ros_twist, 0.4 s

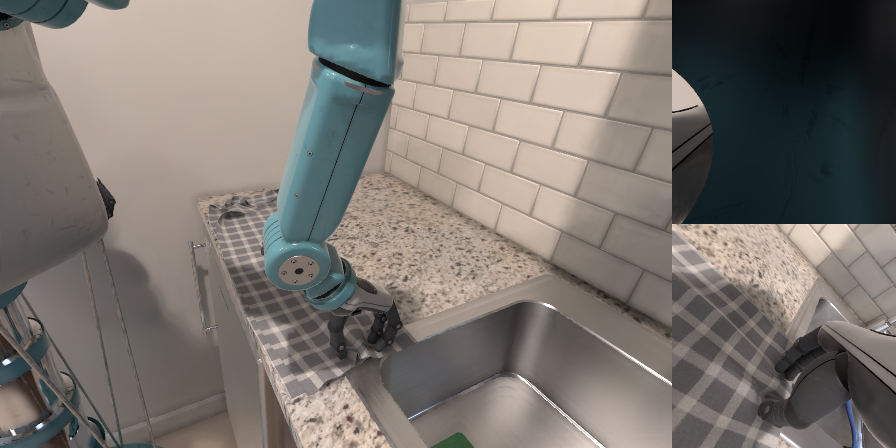R 144 -551 929, -1 0 -100, 70 -71 0, 39, tips 15 20 124, 21 73 125, 4 74 125. L 251 46 963, 14 -11 -98, -76 63 -18, 10, tips 15 -34 124, 21 -59 125, 4 -60 125. Camera -243 -619 1324, 85 25 -46, 30 -95 5

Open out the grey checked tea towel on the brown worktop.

right_twist: {linear: {x: 0.001, y: 0.000, z: 0.029}, angular: {x: 0.00, y: 0.00, z: 0.00}}
right_gripper: {position: 0.039}
right_thumb: {thumb_x: -0.003, thumb_y: 0.002, thumb_z: 0.000}
right_index: {index_x: -0.001, index_y: 0.002, index_z: -0.001}
right_middle: {middle_x: 0.000, middle_y: 0.000, middle_z: 0.000}
left_twist: {linear: {x: 0.000, y: 0.000, z: 0.000}, angular: {x: 0.00, y: 0.00, z: 0.00}}
left_gripper: {position: 0.010}
left_thumb: {thumb_x: 0.000, thumb_y: 0.000, thumb_z: 0.000}
left_index: {index_x: 0.000, index_y: 0.000, index_z: 0.000}
left_middle: {middle_x: 0.000, middle_y: 0.000, middle_z: 0.000}
